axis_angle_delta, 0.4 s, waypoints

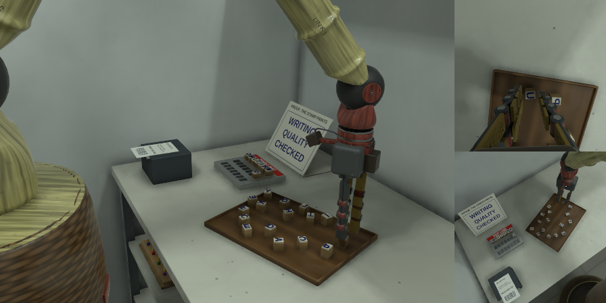R 660 86 55, -1 0 -100, -64 -77 0, 28. Base. Camera 330 -682 531, 11 92 -37, 99 -12 0

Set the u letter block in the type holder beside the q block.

position: 0.0 0.0 -1.4; gripper: 0.9
base: 0.0 0.0 0.0
